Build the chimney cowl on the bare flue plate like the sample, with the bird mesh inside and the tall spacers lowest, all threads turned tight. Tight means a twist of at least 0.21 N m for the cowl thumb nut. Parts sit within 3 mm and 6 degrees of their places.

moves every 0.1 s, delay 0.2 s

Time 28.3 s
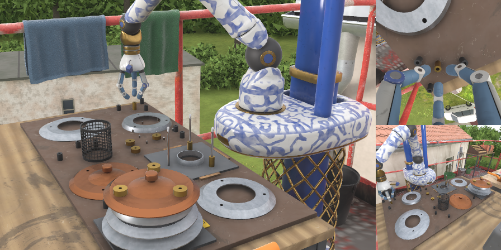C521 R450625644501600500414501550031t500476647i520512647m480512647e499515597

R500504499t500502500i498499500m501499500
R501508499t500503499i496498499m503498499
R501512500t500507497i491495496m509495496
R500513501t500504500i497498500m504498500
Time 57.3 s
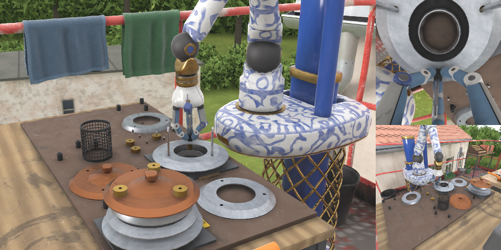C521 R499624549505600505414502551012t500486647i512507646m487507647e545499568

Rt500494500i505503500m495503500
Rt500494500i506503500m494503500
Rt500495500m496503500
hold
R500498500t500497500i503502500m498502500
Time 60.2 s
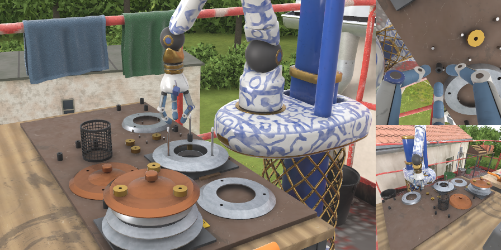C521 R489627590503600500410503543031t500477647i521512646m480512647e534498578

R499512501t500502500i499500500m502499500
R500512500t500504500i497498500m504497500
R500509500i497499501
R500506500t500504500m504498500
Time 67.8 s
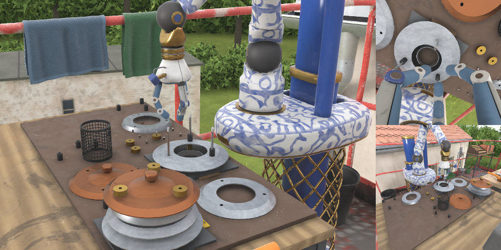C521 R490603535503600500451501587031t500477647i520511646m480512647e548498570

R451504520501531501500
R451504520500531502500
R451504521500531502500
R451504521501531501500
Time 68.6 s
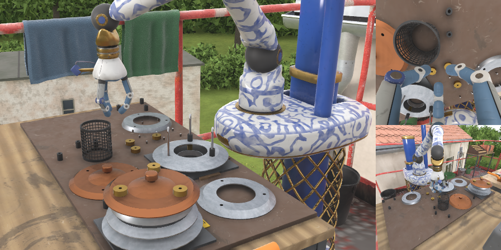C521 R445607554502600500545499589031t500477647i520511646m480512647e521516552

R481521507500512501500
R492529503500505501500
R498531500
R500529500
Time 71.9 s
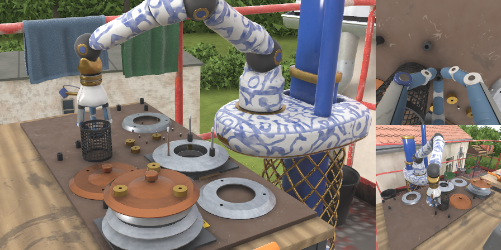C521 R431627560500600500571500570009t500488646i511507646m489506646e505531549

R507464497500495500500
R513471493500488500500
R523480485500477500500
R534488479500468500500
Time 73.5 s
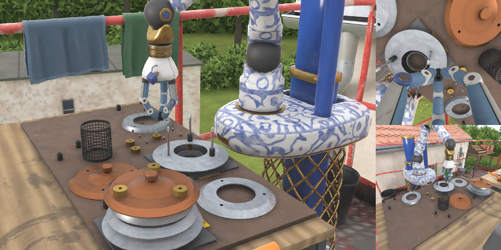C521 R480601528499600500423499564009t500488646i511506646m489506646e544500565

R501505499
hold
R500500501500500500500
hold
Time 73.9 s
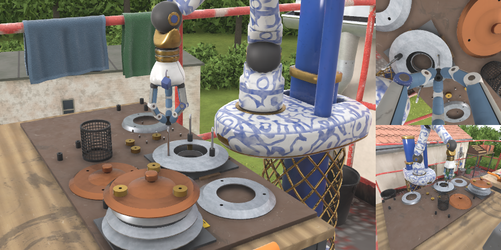C521 R485603525500600500414500551009t500488646i511506646m489506646e545500565

hold
R499501500
R499503499
R500504499
R500504500
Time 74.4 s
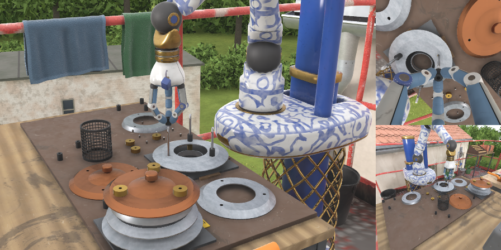C521 R485603525500600500414500551009t500488646i511506646m489506646e545500565

R500506501
R500509500
R500516500
R500522500
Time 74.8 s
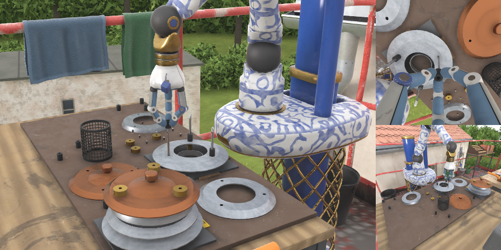C521 R485605525500600500414500551009t500488646i511506646m489506646e544501564

R500526499
R500528500
R500525500
R499519500t500509495i490493494m511492493
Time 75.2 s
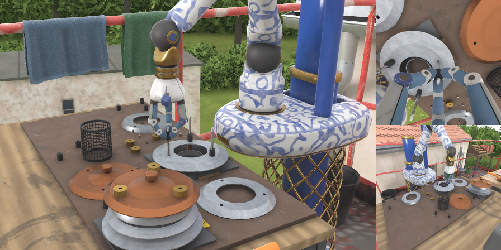C521 R485613525500600500414500551009t500488646i511506646m489506646e542503559

R500513500t500503499i497498498m504497498
R500508499t500499500i501500500m500501500
Rt500499500i501501500m499501500
R500500500t500498500i502501500m499501500
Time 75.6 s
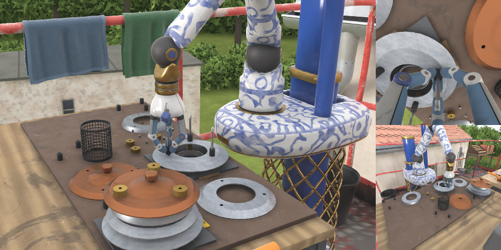C521 R485624525500600500414500551010t500487646i511506646m488506646e539507554

Rt500498500i502501500m499501500
Rt500494500i505503500m495503500
Rt500494500i505503500m494504500
Rt500495500m496503500
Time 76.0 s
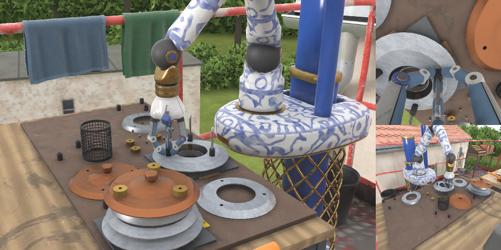C521 R485625525500600500414500551015t500485646i513507646m486507647e539507554

Rm498502500
R500499500t500497500i503502501m498501500
R500492500t500492500i507504501m493504500
R500483500t500487500i511507500m489506500
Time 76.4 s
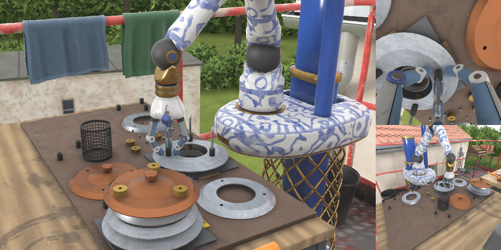C521 R485625525500600500414500551026t500479646i518510646m481511647e539507554

R500471501t500484500i514509500m486508500
R500460501t500486500i513508500m487508500
R502460499i509505500e513489517
R505468494
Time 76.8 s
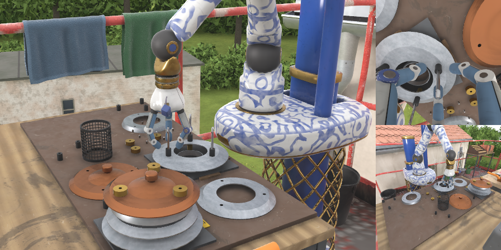C521 R485619525500600500414500551045t500469647i526515647m474515647e541504558

R510482485501499500500
R516496478
R522507468501499500500
R527513462501498500500
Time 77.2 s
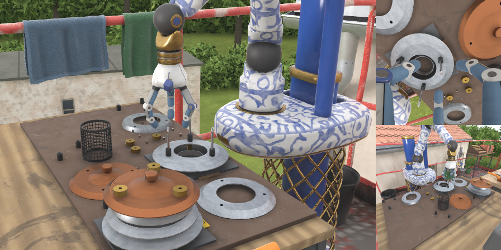C521 R487603522500600500413500550069t500457647i537521647m463521647e546500564

R529515459
R530516459501499499500
R530516460501498499500
R529516459
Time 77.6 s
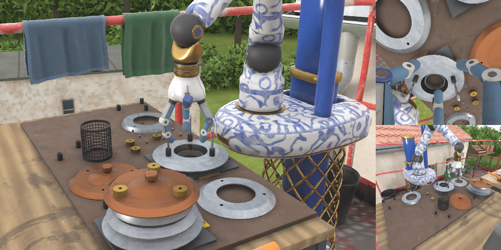C521 R499608506499600502412499548069t500457647i537521647m463522647e550504555

R529515459500499500500
R529516459500498500500e513522474
R528516460500498500500
R528515462
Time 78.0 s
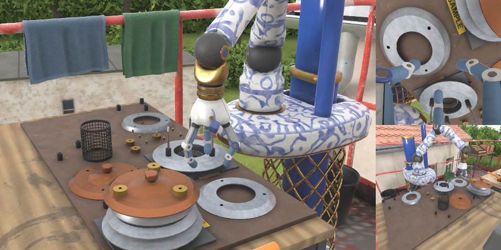C521 R510615490500600504412498547069t500457647i537521647m463522647e554512543

R524513468500499499500
R517512475
R509511485499499500500
R504510494
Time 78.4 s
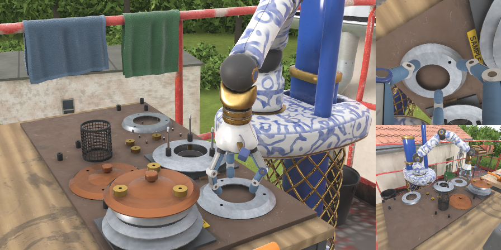C521 R524622471501600505410498544069t500457647i537521647m463522647e558523533

R501506499
hold
hold
hold
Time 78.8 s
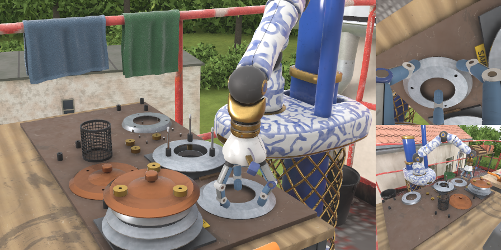C521 R527627466501600505410498544069t500457647i537521647m463522647e559527530

hold
R500506501
R501513501
R501517500501500500500
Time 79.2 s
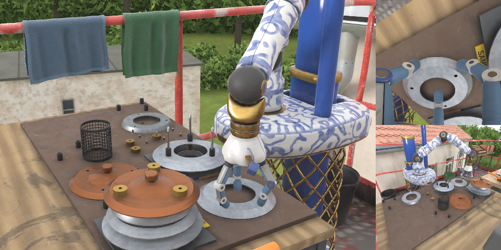C521 R527627467501600505410499544069t500457647i537521647m463522647e559527530

R501517501
R500513501
R500508500
hold
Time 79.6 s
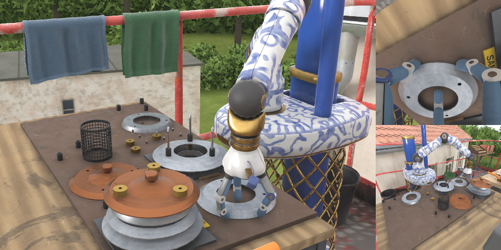C521 R527634467501600506410498544069t500457647i537521647m463522647e559530527

hold
Rt500503500i498498501m502498500
Rt500505500i496497500m504497500
Rt500505500m504497500
Rt500505500i496497500m505498500
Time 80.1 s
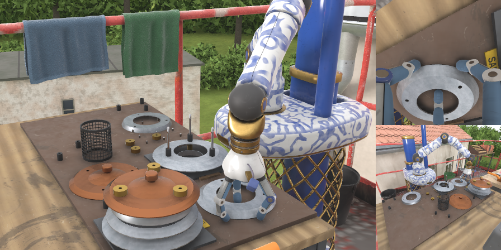C521 R527635467500600505410498544068t500458647i536521646m463521647e559531527

Rt500505500m505498500
Rt500505500m505498500
Rt500505500m504497500
Rt500505500i496497500m500499500
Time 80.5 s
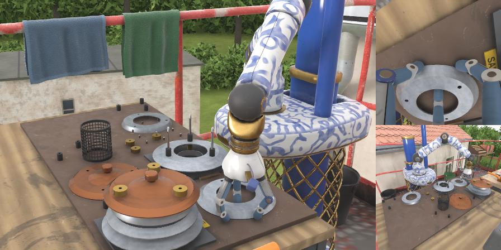C521 R527635467500600505410498544059t500464647i535521646m469518647e559531527

Rt500500499
Rt500502499i497498500m504497499
Rt500505498i493495498m509495497
Rt500509498i489493498m512493496
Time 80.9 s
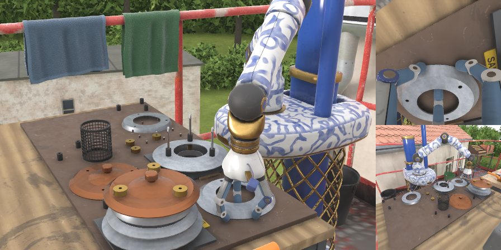C521 R527635467500600505410498544057t500467646i535521647m469518647e559531527

Ri491494498
R500501501500500499500i494497499
hold
hold
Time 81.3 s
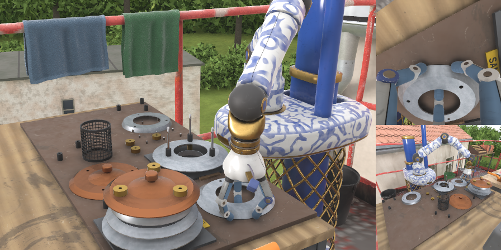C521 R527636467501600505410498544050t500469646i530515645m471518646e558531527

R500500500
R500498500i494499499m511492497
R500496500
R500494500
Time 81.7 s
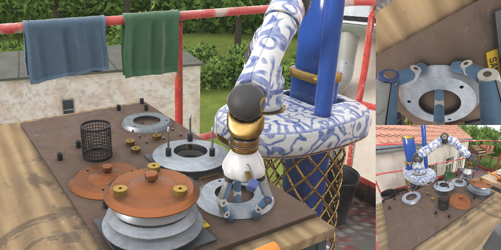C521 R527636467501600505410499544049t500470646i530515645m471518646e558530527

R500492501m512491496
R500491501
R500493500
hold
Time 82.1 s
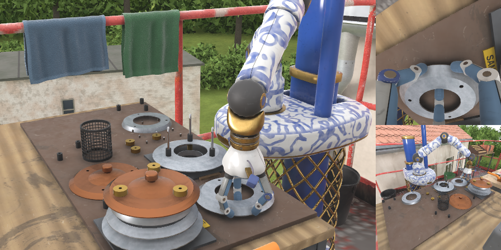C521 R527633467501600505410499544049t500470646i530514646m471519647e558529528

hold
Ri493501499
R500498501t500507498i492500498m513490495
R500492501501500500500t500508498
R499485501
R497475505501501500500t500508497i492500498
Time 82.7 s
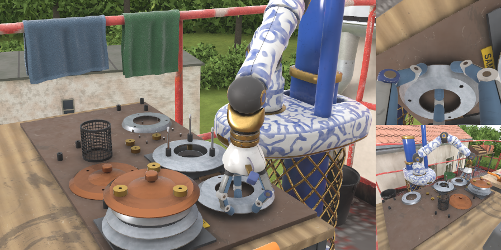C521 R527632467501600505410499544049t500470646i530515646m471519647e558529528

R493467509500503500500
R489462516501505500500
R485459521501506500500
R484459524501507500500
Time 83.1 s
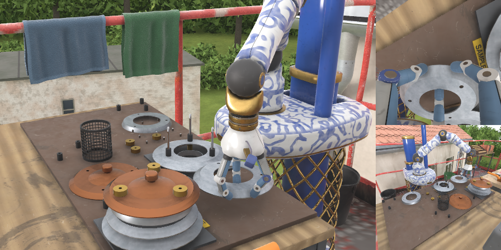C521 R526621469501600505411499546048t500471646i530514646m471519647e558523533

R483462524501507500500
R483474523502507500500e499486516
R482485525502507500500t500507498i491501498e498489513
R479494530502509499500e495489514
